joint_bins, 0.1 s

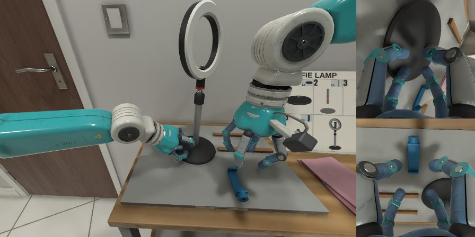R joints 89 44 -99 113 85 -64 40, 381 -136 127, 0 0 -100, 69 73 0, 53, tips 0 -33 123, 32 0 123, 0 33 123, -32 0 123. L joints 44 28 -65 90 -142 37 62, 493 -3 49, 43 -61 -66, 85 2 53, 28, tips 0 21 123, 21 0 123, 0 -21 123, -21 0 123. Torso joints 472. Base. Head 3 29. Camera 166 4 332, 88 4 -48, 5 -100 0

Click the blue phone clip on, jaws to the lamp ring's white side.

128 128 128 128 127 128 128 106 128 128 128 128 128 128 128 128 128 128 128 128 128 128 128 128 128 128 128 85 128 128 128 128 128 128 128 128 128 128 128 128 128 128 128 128 128 128
